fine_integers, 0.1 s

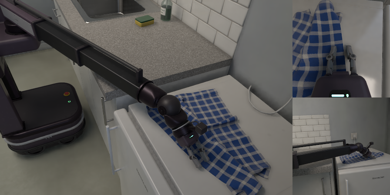R 491 -1173 863, 20 -79 -58, -97 -25 0, 24. Camera 152 -1450 1473, 34 67 -66, 90 -43 3
49115,-117349,86336,18882,-14638,9694,2426

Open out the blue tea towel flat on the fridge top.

49083,-117288,86232,18907,-14649,9649,26
